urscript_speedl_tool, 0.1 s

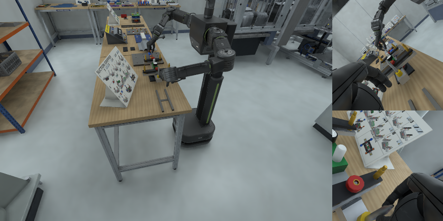R -123 561 1407, 0 100 -2, -82 -1 -58, 4, tips 13 27 104, 13 51 105, 6 37 60, -8 34 54, -18 33 48. L 10 524 850, -8 94 33, 23 34 -91, 52, tips 13 -7 105, 20 -71 106, 6 -72 105, -9 -34 55, -18 -33 50. Base. Camera 1595, 1 67 74, 100 -2 0

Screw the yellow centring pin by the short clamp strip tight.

speedl(in_tool([0.004, -0.001, -0.002, 0.00, 0.00, 0.00]), a=5) # right
rq_move(230) # right
set_thumb([-0.037, 0.009, 0.001]) # right
set_index([0.037, -0.009, 0.000]) # right
set_middle([0.000, 0.000, 0.000]) # right
set_ring([0.000, 0.000, 0.000]) # right
set_little([0.000, 0.000, 0.000]) # right
speedl(in_tool([0.003, 0.005, -0.001, 0.00, 0.00, 0.00]), a=5) # left
rq_move(90) # left
set_thumb([0.000, 0.000, 0.000]) # left
set_index([0.000, 0.000, 0.000]) # left
set_middle([0.000, 0.000, 0.000]) # left
set_ring([0.000, 0.000, 0.000]) # left
set_little([0.000, 0.000, 0.000]) # left
set_base([0.000, 0.000, 0.00])
